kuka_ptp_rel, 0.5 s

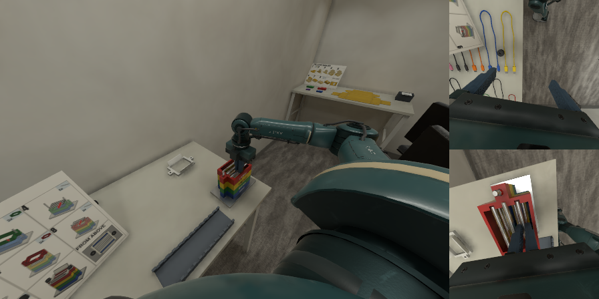R joints 61 69 -67 104 -101 88 111, 428 -363 139, 0 0 -100, -98 -21 0, 7. L joints 91 138 -85 140 -86 94 -88, 131 459 227, 0 0 -100, -100 0 0, 110. Torso joints 440. Base. Head -36 37. Camera 99 -51 582, 64 -47 -61, -59 -81 0

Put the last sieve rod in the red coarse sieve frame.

R: PTP_REL {A1 -0.11, A2 0.11, A3 -0.09, A4 0.47, A5 -0.44, A6 -0.11, A7 0.54}
R: GRIP(21.6)
L: PTP_REL {A1 0.03, A2 0.17, A3 -0.02, A4 -0.04, A5 0.01, A6 -0.02, A7 -0.21}
